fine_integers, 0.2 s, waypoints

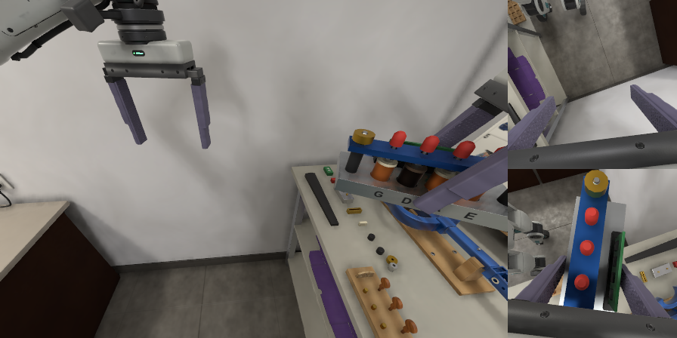R 416 -212 337, 11 37 -92, 97 -26 1, 86. L 485 218 346, 0 0 -100, 0 100 0, 128. Base. Head 7 37. Camera 158 11 531, 80 10 -60, 13 -99 0
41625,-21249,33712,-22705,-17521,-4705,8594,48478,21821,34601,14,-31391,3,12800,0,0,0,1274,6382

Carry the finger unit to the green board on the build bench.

41515,-21212,34399,-22737,-17469,-4828,7629,48378,21807,34603,15,-31415,6,12800,-33,-3,-1033,1273,6383
